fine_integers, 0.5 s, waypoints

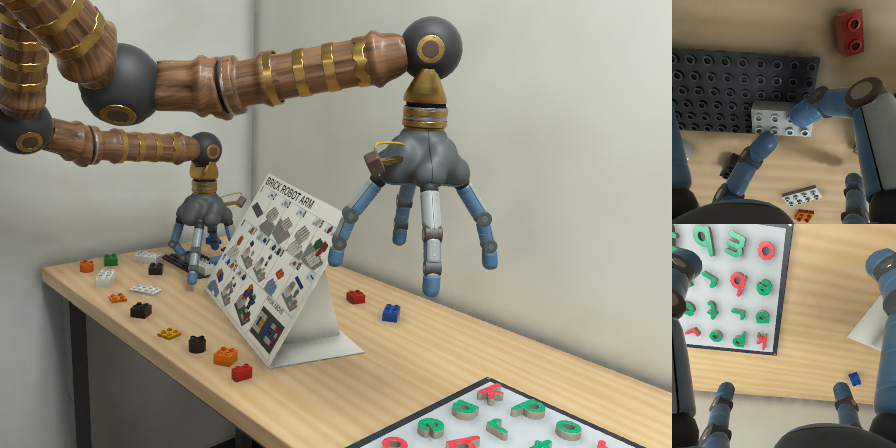R 630 25 268, 0 0 -100, 0 100 0, 195, tips 0 -110 179, 109 0 179, 0 109 179, -109 0 179. L 271 712 24, 0 1 -100, 99 -10 0, 26, tips 0 21 161, 133 0 167, 0 -24 161, -133 0 168. Base. Camera 429 -851 540, 10 96 -25, 99 -9 5
63010,2511,26836,-9,31377,32,19540,0,-10960,17892,10938,2,17899,0,10940,17898,-10940,1,17898,27087,71246,2378,-23323,-21019,-85,2614,0,2148,16080,13331,1,16745,-29,-2426,16109,-13262,-3,16764,0,0,0

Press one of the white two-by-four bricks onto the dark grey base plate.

63074,2659,26835,-12,31380,23,19540,0,-10955,17894,10935,2,17900,0,10935,17900,-10935,1,17900,27110,71216,3051,-23330,-21014,-25,2527,0,2154,16119,13355,0,16725,-30,-2463,16137,-13345,-4,16737,-10,-3,-4
